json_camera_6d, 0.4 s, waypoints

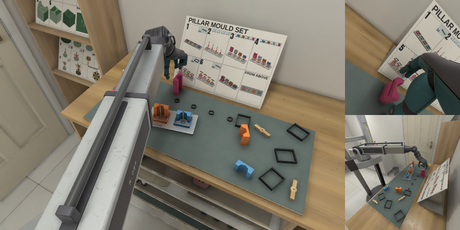R 4 -184 949, 3 68 73, 53 -63 57, 68, tips 15 6 122, 24 89 123, 6 89 123, -8 32 78, -18 32 70. Base. Camera 710, -3 -67 -74
{"arm": {"position": [0.004, -0.184, 0.949], "rotation": [-0.847, -0.371, 0.381, 0.531, -0.628, 0.570], "gripper": 0.068, "thumb": [0.015, 0.006, 0.122], "index": [0.024, 0.089, 0.123], "middle": [0.006, 0.089, 0.123], "ring": [-0.008, 0.032, 0.078], "little": [-0.018, 0.032, 0.070]}, "base": [0.000, 0.000, 0.000]}

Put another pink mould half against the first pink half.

{"arm": {"position": [0.023, -0.183, 0.963], "rotation": [-0.889, -0.322, 0.326, 0.457, -0.665, 0.591], "gripper": 0.068, "thumb": [0.015, 0.006, 0.122], "index": [0.024, 0.089, 0.123], "middle": [0.006, 0.088, 0.123], "ring": [-0.009, 0.031, 0.077], "little": [-0.018, 0.032, 0.070]}, "base": [0.000, 0.000, 0.000]}
